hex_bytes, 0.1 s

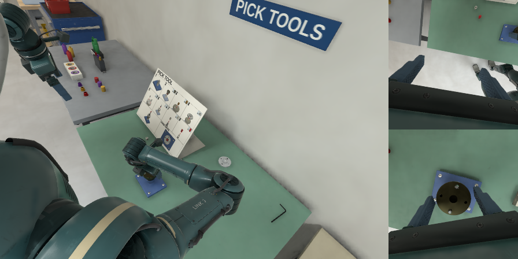R -104 670 450, 13 95 27, 90 -1 -43, 78. L -396 368 559, 9 95 28, 57 19 -80, 110. Base. Camera 747, 8 68 73, 99 -11 0

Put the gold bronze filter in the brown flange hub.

81B8007B480080080049E800800800800800800000800800800
